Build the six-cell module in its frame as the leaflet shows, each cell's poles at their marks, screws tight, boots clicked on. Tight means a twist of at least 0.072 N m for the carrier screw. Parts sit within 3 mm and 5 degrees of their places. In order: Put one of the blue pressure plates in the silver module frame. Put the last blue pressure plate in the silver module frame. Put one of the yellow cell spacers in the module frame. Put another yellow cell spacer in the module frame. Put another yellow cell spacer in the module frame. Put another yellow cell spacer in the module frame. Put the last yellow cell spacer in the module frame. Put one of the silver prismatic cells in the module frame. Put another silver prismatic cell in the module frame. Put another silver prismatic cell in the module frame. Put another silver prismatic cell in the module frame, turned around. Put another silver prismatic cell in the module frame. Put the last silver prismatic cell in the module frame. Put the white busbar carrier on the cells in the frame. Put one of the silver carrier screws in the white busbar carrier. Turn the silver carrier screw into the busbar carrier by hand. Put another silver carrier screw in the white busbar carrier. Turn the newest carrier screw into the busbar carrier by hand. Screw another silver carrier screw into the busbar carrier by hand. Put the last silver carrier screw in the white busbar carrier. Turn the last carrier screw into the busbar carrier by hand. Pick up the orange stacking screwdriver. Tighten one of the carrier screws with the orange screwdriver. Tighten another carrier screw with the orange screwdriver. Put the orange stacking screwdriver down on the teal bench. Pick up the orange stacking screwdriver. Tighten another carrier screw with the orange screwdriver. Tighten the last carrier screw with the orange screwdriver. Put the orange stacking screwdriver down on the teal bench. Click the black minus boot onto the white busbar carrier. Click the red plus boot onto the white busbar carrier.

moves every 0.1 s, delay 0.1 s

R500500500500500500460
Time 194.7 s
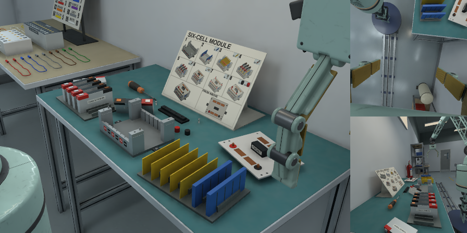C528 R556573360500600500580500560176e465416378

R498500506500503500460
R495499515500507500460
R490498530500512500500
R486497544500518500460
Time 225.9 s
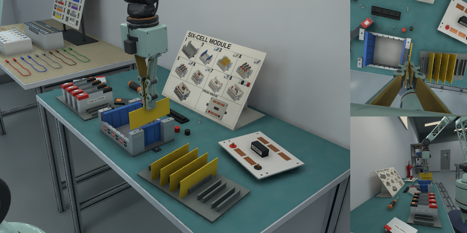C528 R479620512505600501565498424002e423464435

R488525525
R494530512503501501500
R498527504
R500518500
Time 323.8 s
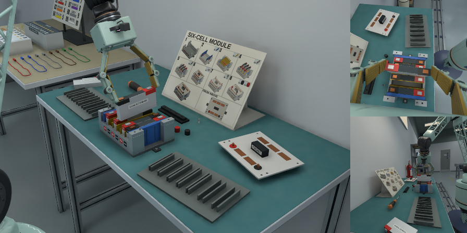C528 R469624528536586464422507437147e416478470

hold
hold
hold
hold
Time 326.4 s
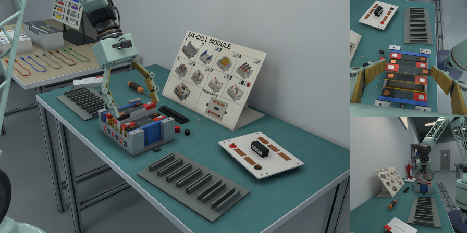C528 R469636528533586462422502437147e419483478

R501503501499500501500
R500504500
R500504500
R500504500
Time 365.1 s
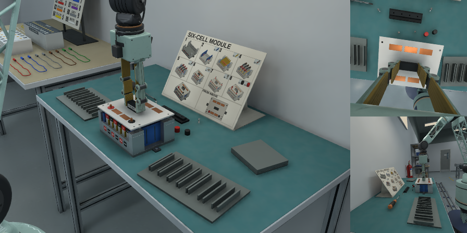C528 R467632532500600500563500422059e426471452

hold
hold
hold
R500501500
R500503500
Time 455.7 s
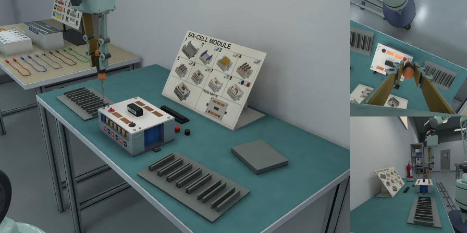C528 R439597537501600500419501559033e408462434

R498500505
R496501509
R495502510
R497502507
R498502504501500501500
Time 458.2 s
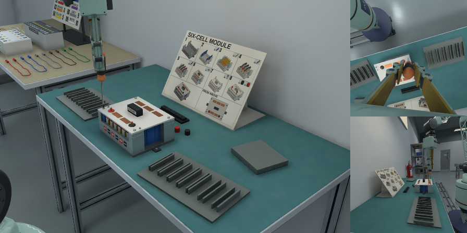C528 R438600541500600500488500599033e409464439

R500503501500538500500
R500503500500538500500
R501503500501538501500
R501503500501538501500
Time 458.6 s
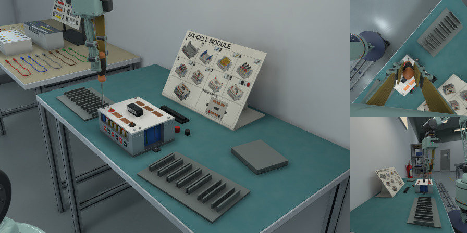C528 R438600541501600500542500591033e409464439

R501503500500539500500
R501503501500539500500
R501503500500539500500
R501503500501539500500
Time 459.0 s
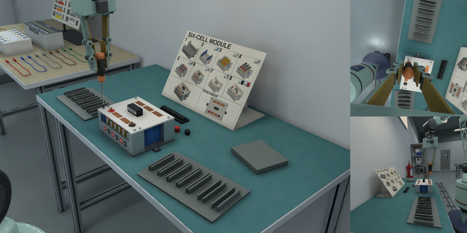C528 R438600541501600499583500556033e409464440

R501503500501540500500
R501503499501540500500
R501503499501540500500
R501502499501540500500
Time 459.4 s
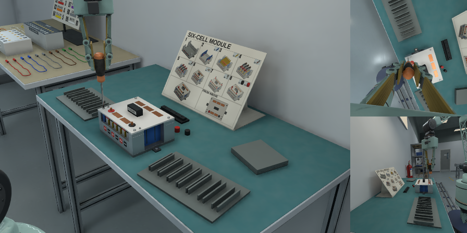C528 R439600541500600500600500503032e409464439

R500502500500539500500
R500502499500539501500
R500502499500539500500
R500502499500539500500
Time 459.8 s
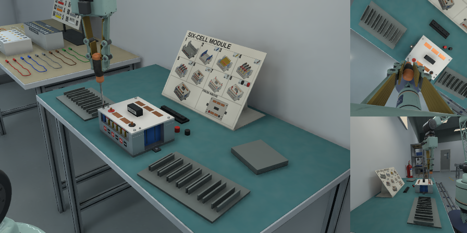C528 R439600540500600500586500450029e409464439

R500502500500540500500
R500502499500541500500
R500502499501538500500
R500501499501524500500
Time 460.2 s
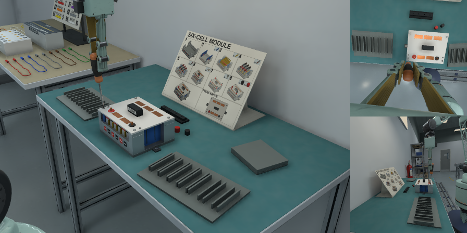C528 R439600540500600499547500411029e409464439

hold
hold
hold
R501499500
R501497500
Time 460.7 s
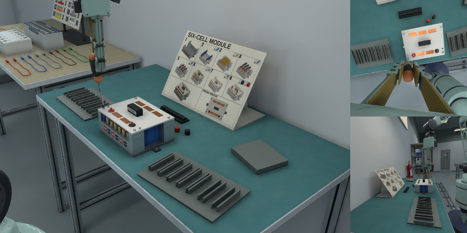C528 R438600540500600500535500406029e409464438

R500495500500503499500
R500493500500502499500
R500489500500497499500
R501486500500491500500
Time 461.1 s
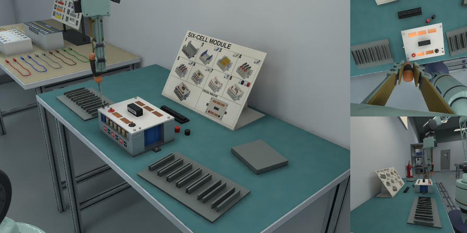C528 R439600540500600500535500406029e409463438

R500488499500479500500
R500498499500469500500
R500500499499464500500
R500500499499463500500
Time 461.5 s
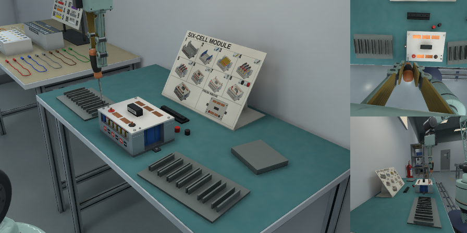C528 R439596540500600500565500424029e408463436

R500500499500462500500
R500500498500462500500
R500500498500462500500
R500500499500462500500
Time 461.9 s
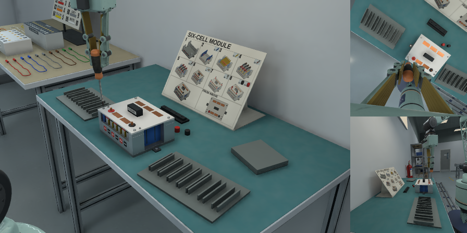C528 R439596539500600500596500471029e408463436

R500500499500462500500
R500500498500463500500
R500500498499462500500
R500500498499462500500
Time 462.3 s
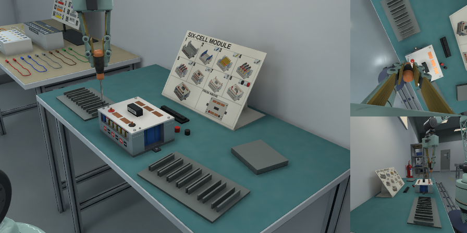C528 R439596538500600500596500526029e408463435

R501500499500462500500
R501500499500462500500
R500499499500462500500
R500500499500463500500
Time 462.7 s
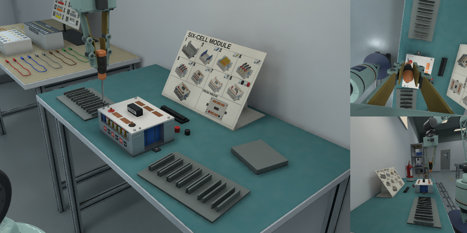C528 R439596538500600500567500574029e408463435

R500500498500464500500
R500500498500467500500
R500500499500475500500
R500501500500483500500
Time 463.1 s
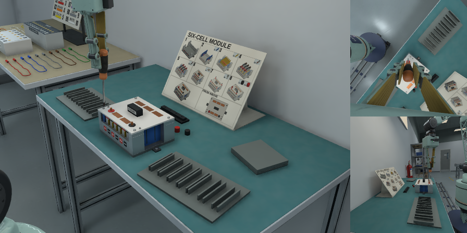C528 R439596537500600500522500598029e408462434

R500502500500491500500
hold
hold
hold
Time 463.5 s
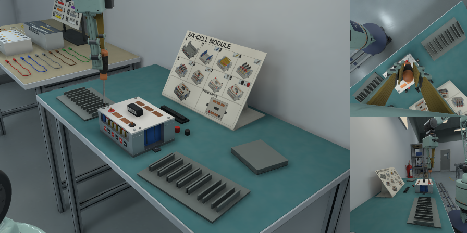C528 R439597537500600500511500599029e408462435

R500498500
R500497500
R500496500
R501496501
R504497509499502499500
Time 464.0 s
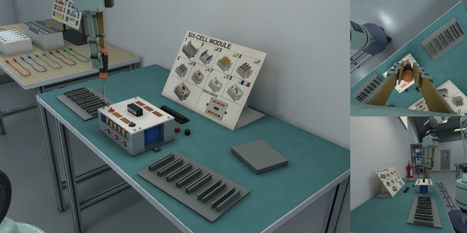C528 R439596537500600500511500599029e408462434

R509500519499505498500
R516503533499509497500
R521503542499512497500
R523503549500514496500
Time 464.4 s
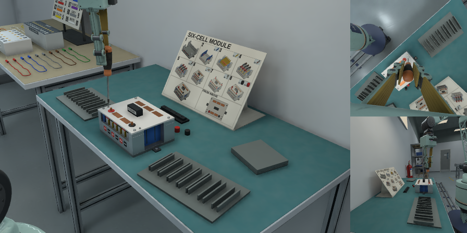C528 R444596547503600498521501598029e412467447

R523504550500515495500
R523503549500514494500
R524504550501514495500
R524503550501514495500
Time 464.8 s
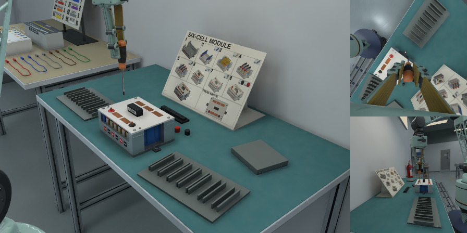C528 R453597568507600494541503591029e417477468

R524504549500514495500
R524504549499514495500
R524504550499514495500
R523506548499514495500
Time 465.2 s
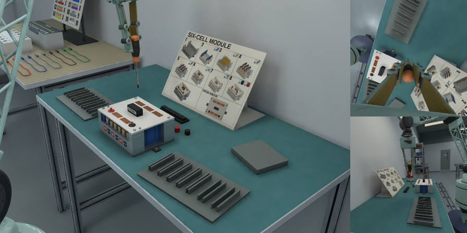C528 R463598589511599489559502580029e423492490

R522509545499513495500
R520518541500512496500
R518528537500510496500
R513538526500507497500
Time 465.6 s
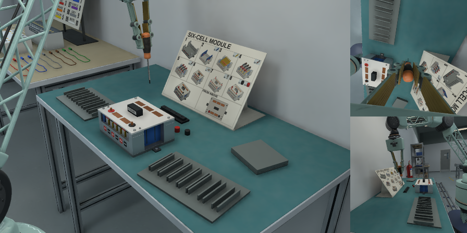C528 R472603607513598484574502568029e429512510

R507544514
R503537504501501499500
R500527501
R500515500
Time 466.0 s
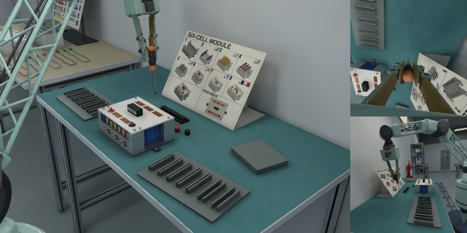C528 R475620612514597482577501564029e431519516

R500509499
R500506499
R500506500
R500505500
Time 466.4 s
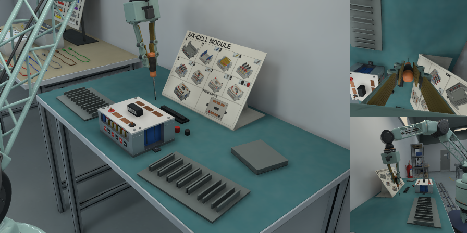C528 R475624612514598483577500564029e431519515

R500504500
R498504503501500500500
R495505506
R492506509502500502500
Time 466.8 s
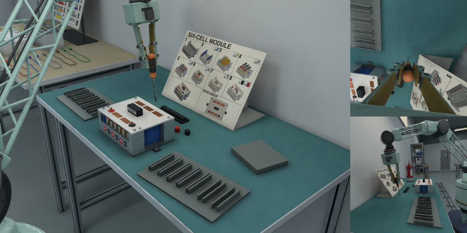C528 R474625613514598483577500564029e431520516

R490507511504500503500
R489508514505500503500
R487510516505500504500
R485513518505500505500
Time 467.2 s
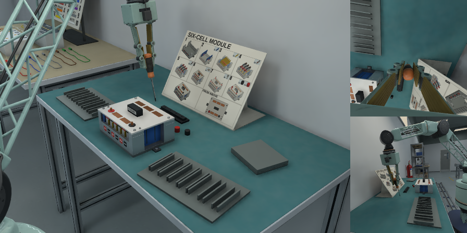C528 R470626618512598486577500564029e430522518

R484515519506500505500
R484518519506500505500
R485520518506500505500
R486523518506500505500
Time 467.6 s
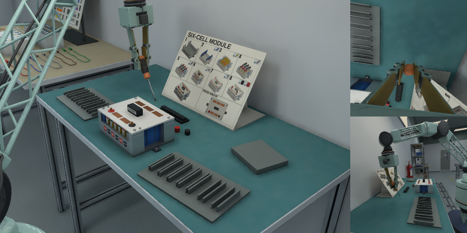C528 R464632626506599492577500564029e429525521

R486524517507500505500
R487527515506500504500
R489527513504500503500
R491528511
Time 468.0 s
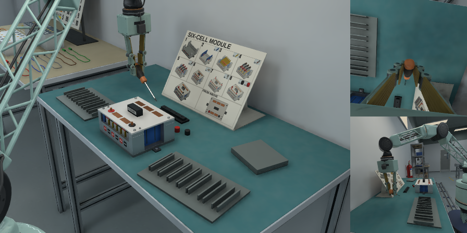C528 R458642632501600498577500564029e429529524

R492528509
R494526507
R496523506
R497518504
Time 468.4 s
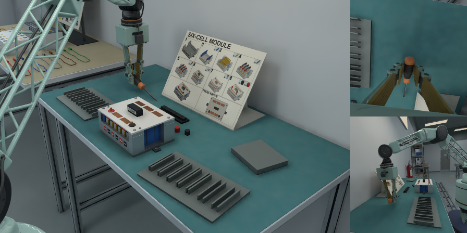C528 R455653636501600498577501564029e428535528

R498517502
R498510501
R499504501
hold
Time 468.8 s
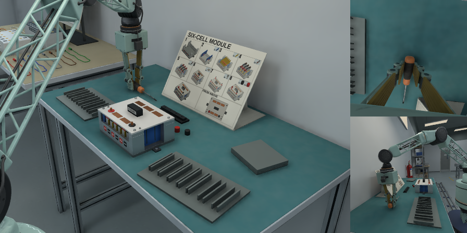C528 R455659636501600499577500564028e428537529

hold
R500500500500500500500
hold
hold
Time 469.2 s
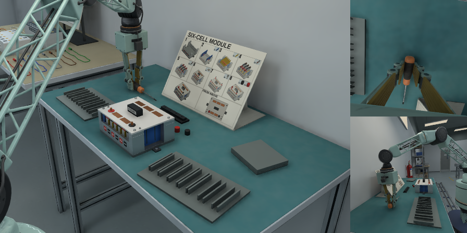C528 R455659636501600498577500564028e428537529

hold
R500500500500500500518
hold
hold
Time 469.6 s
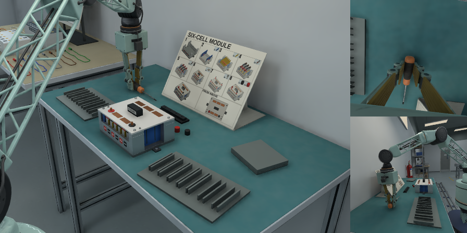C528 R455659636501600499577500564035e428537529

hold
hold
R502500498501500501500
R503499497
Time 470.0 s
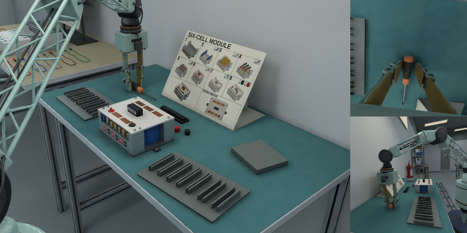C528 R455659636501600499577500564046e428536528

R504498496
R503499497
hold
R501500499
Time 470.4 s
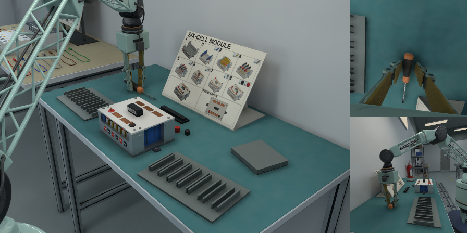C528 R456658635500600500577500564046e429535527

hold
hold
R498499499
R497499498500499500468
R497499499
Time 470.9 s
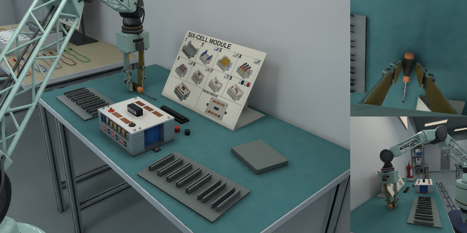C528 R456658634500600500577500564046e429534527

hold
hold
R500499500
hold
R500498500
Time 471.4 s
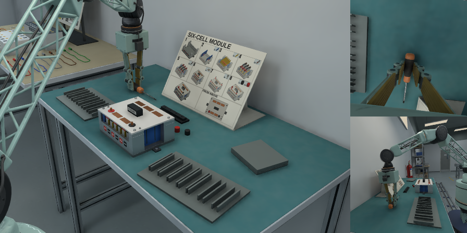C528 R455658634500600500576500565029e428534527

R500489498501500501500
R499479494502500502500
R497468484505500504500
R496465475508500507500
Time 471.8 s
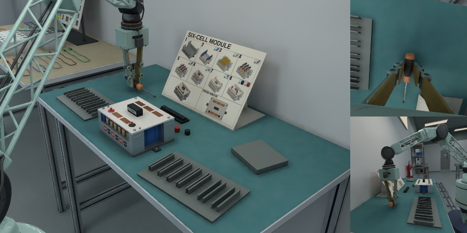C528 R455651632498600503576500565029e429526521

R495464468510500509500
R494468464511500511500
R492472460511501512500
R492472457513501513500
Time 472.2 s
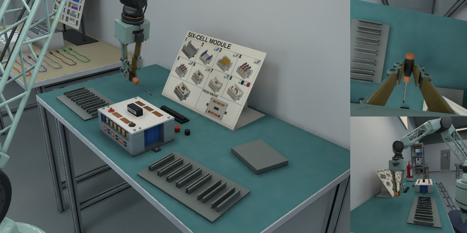C528 R452637617485597521577498564029e431502499

R492472454514500514500
R492472452514499515500
R492471452513499515500
R492473454513499515500
